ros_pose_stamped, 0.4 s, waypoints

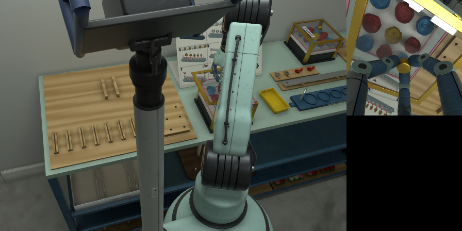R 413 -219 181, -2 -1 -100, 4 100 -1, 15, tips 0 -17 146, 14 8 146, -11 7 146. Base. Camera -389 317 1030, 60 -26 -75, -32 -94 7
pose: {position: {x: 0.4127, y: -0.2189, z: 0.1809}, orientation: {x: -0.018, y: -1.000, z: 0.004, w: 0.011}}
gripper: {position: 0.0150}
thumb: {thumb_x: 0.0000, thumb_y: -0.0168, thumb_z: 0.1460}
index: {index_x: 0.0143, index_y: 0.0078, index_z: 0.1464}
middle: {middle_x: -0.0114, middle_y: 0.0069, middle_z: 0.1455}
base: {forward: 0.0000, left: 0.0000, turn_left: 0.000}

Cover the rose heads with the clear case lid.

pose: {position: {x: 0.4013, y: -0.2512, z: 0.1677}, orientation: {x: -0.018, y: -1.000, z: 0.006, w: 0.011}}
gripper: {position: 0.0000}
thumb: {thumb_x: 0.0010, thumb_y: 0.0062, thumb_z: 0.1330}
index: {index_x: -0.0138, index_y: -0.0104, index_z: 0.1249}
middle: {middle_x: 0.0126, middle_y: -0.0080, middle_z: 0.1275}
base: {forward: 0.0000, left: -0.0002, turn_left: 0.000}
